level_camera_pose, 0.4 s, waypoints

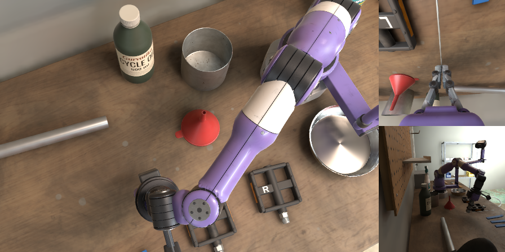R -33 702 125, -14 94 30, -93 -2 -37, 1. Camera 739, 5 94 33, 100 -5 0
R492675281486594530407498463001

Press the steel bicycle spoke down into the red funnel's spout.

R483669296479594527416497446000
